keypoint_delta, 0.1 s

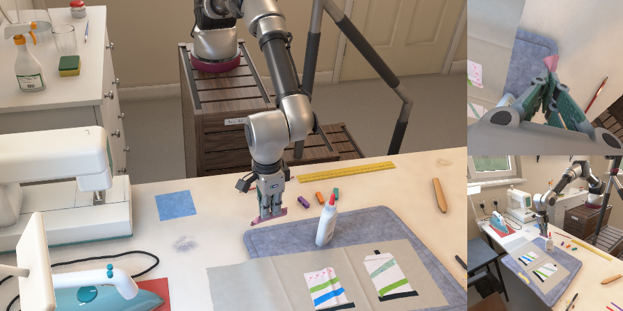R 106 826 808, 11 99 3, -29 0 96, 2. Camera 911, 1 63 78, 100 -2 0

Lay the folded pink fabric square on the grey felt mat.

R515518482505499495503499504
